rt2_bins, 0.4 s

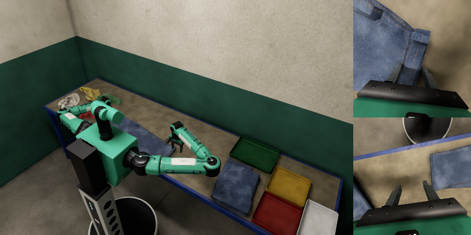R 421 -255 193, 0 0 -100, 0 100 0, 60. L 513 545 16, 0 -9 -100, 0 100 -9, 55. Base. Camera -583 -945 1470, 64 44 -63, 57 -82 0

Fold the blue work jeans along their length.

0 128 128 128 128 128 128 117 128 127 127 128 128 128 140 128 128 128
